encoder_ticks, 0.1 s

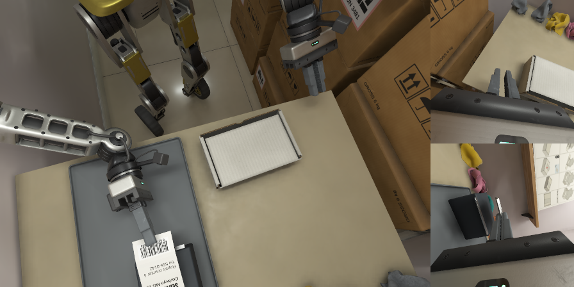R joints 45 58 -86 93 -46 -64 36, 559 -373 132, 96 -28 -1, 1 0 100, 0. L joints 31 27 -43 103 13 -64 36, 562 121 123, 75 -16 -64, -21 -98 0, 11. Torso joints 467. Base. Camera 607 -250 642, -20 19 -96, 67 74 1
2555,2707,1065,3108,1523,1317,2461,0,2397,2361,1559,3216,2199,1323,2462,11,467,0,0,2048

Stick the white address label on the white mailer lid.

2555,2707,1066,3111,1522,1315,2459,0,2398,2361,1558,3215,2202,1324,2459,11,467,0,0,2048
